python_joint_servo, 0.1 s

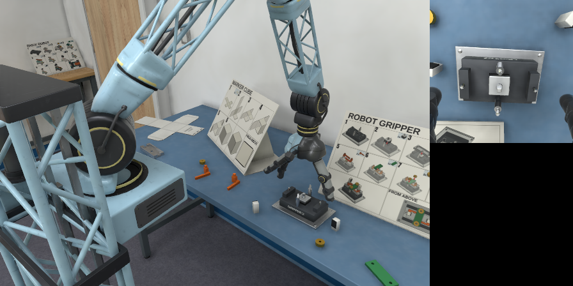R joints 36 39 15 119 -20 24 -89, 571 -224 105, 1 2 -100, 12 99 2, 152, tips 0 -91 176, 30 122 159, 0 89 178, -30 125 157. Torso joints 580. Base. Camera -289 -628 717, 67 60 -44, 64 -77 -6
arm.servo_j([0.635, 0.673, 0.257, 2.085, -0.351, 0.424, -1.556])
arm.gripper.move(0.152)
arm.move_thumb(0.000, -0.091, 0.176)
arm.move_index(0.030, 0.122, 0.159)
arm.move_middle(0.000, 0.089, 0.178)
arm.move_ring(-0.030, 0.125, 0.157)
torso.move(0.580)
base.move(0.000, 0.000, 0.000)

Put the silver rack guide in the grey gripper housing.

arm.servo_j([0.606, 0.650, 0.261, 2.105, -0.344, 0.425, -1.529])
arm.gripper.move(0.150)
arm.move_thumb(0.000, -0.088, 0.176)
arm.move_index(0.030, 0.125, 0.157)
arm.move_middle(0.000, 0.085, 0.178)
arm.move_ring(-0.030, 0.126, 0.156)
